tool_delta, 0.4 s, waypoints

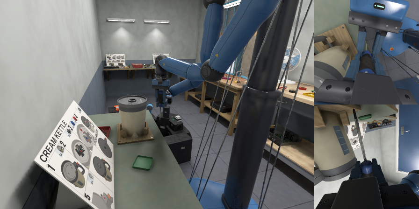R 24 349 941, -29 5 -96, 96 0 -29, 27. L 23 318 937, -2 100 -1, 96 1 -29, 33. Base. Camera 507, 0 35 94, 100 -1 0

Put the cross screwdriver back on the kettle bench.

R500500500500500500473 L500500500500500500523 B499499500
